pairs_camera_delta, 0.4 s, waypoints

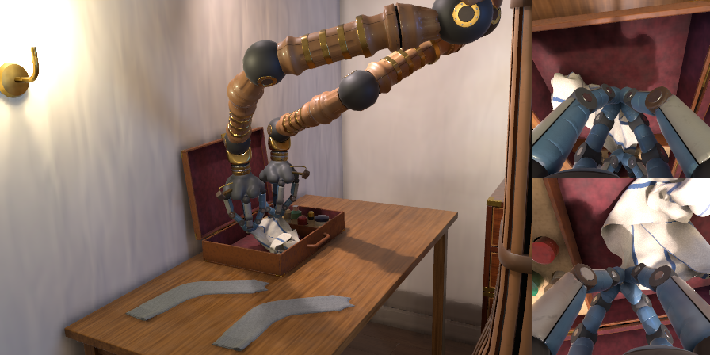R 41 119 1946, -1 99 17, -99 1 -13, 0, tips 0 -6 177, 10 6 178, -1 14 171, -16 1 175. L -55 153 1828, 12 94 33, -98 15 -9, 0, tips 0 9 179, 9 -1 179, 1 -12 179, -13 -1 179. Base. Camera 1484, -5 -97 -25

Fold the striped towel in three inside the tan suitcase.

R: position x=+6 y=-36 z=-15 rotation rx=-0.4 ry=+0.7 rz=+0.4 thumb thumb_x=+0 thumb_y=+21 thumb_z=-15 index index_x=-35 index_y=-6 index_z=-27 middle middle_x=+2 middle_y=-17 middle_z=-11 ring ring_x=+28 ring_y=-1 ring_z=-19 | L: position x=+8 y=-36 z=-16 rotation rx=-0.1 ry=+0.6 rz=+0.1 grip=-1 thumb thumb_x=+0 thumb_y=-26 thumb_z=-18 index index_x=-37 index_y=+1 index_z=-28 middle middle_x=-1 middle_y=+36 middle_z=-28 ring ring_x=+37 ring_y=+0 ring_z=-28 | base forward=+0 left=+0 turn_left=+0.0
